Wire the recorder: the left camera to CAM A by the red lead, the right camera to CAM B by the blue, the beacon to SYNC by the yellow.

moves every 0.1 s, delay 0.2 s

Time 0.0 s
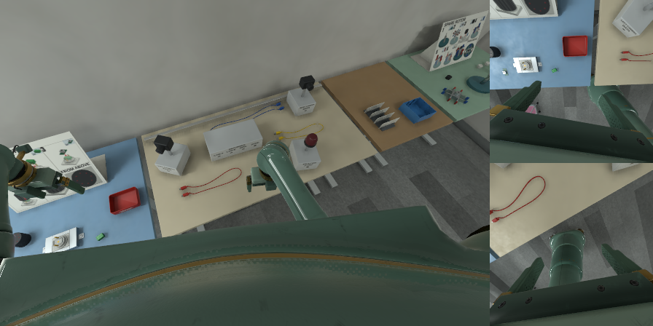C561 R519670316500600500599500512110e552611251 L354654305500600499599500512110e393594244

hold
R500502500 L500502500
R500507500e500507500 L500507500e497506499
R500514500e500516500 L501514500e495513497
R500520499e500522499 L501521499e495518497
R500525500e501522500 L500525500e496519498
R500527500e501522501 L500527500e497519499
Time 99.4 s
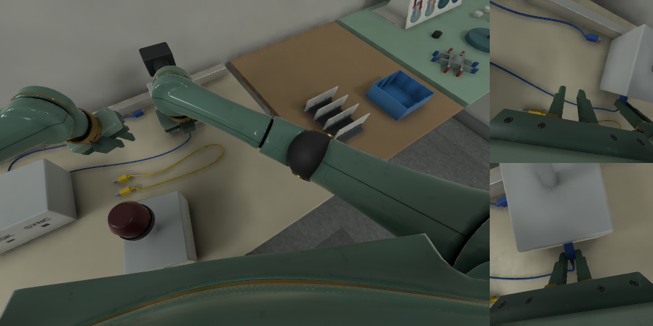C561 R457620345483593534589500545016e531579297 L420613328504591541585476547023e371559251

R501500500
R501499498
R501499496
hold
hold
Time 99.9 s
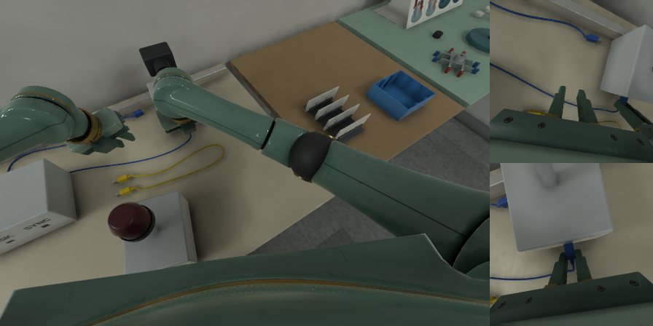C561 R458620344483592535589500545016e532580296 L420613328504591541585476547023e371559251

R501499498499500500515 L500498499499502500500
R500499499499500500510 L499497500499505500500
L497495502498509501500
R500498500 L495494504498511502500
R501492500 L494495506497513502500
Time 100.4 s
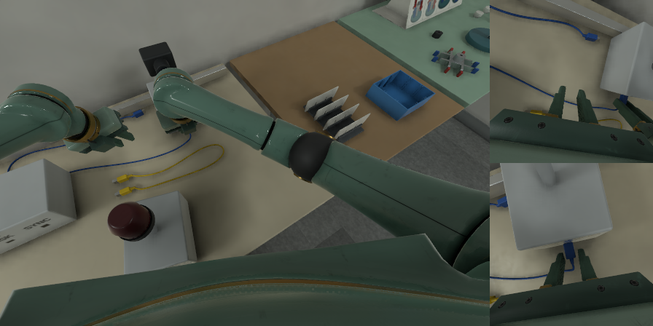C561 R457620344483592535589500545026e532580296 L420612328506592539587476543023e371558251

R501483501 L495496506497514502500
R501473500501500500500 L495496507497514502500
R503465498502501501500 L495497507497514502500
R510461497505504502500 L496497508497515503500
R519459498510507504500e515505504 L497497509498515503503
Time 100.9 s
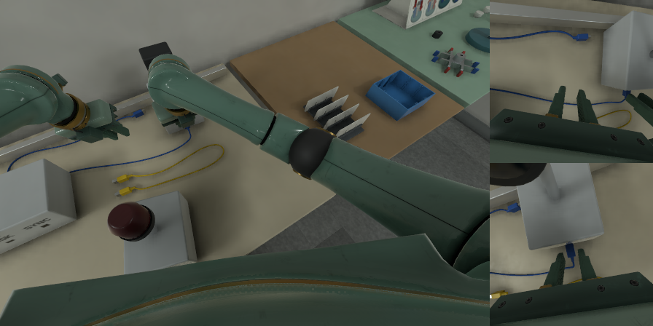C561 R458611344482592536589500545026e532578297 L417610332511594532596482521023e371557253

R526461496513509505500 L497498509498514503500
R530464495513510505500 L497498509498514503496
R533465496511509504500 L496498510498514503500
R536466498509508503500 L496498511498514503500
R537467500508507502500 L496498512498514504500
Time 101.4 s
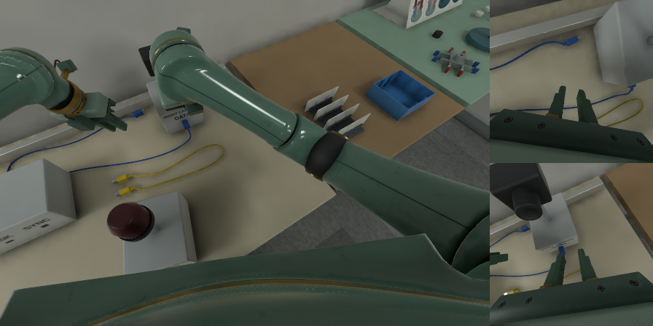C561 R468593343481583553594500534026e539582298 L415609336513596525599487498023e373557258

R538468500508506502500e511507496 L497499512499515504500
R538470500507505501500 L497499511499515504500
R538471500507505501500 L496500511499514504500
R538471501507505501500e491512485 L497501512500514504500
R540472503506505501500e472516473 L498502514500514504500
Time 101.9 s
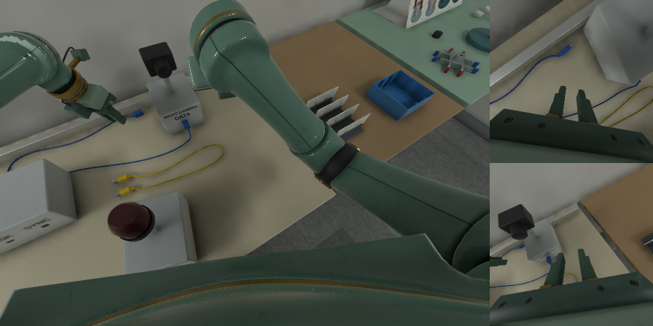C561 R487576342483573566597501524026e546586295 L413609343513597518596492472022e378557265

R542475504505504500500 L499503515500515504500
R544477505504504499500 L500503516500515504503
R545478507504504500500 L502504518501514504500
R545480507504504500500 L503506519501514504496
R543482507503503500500 L503507519501514504500
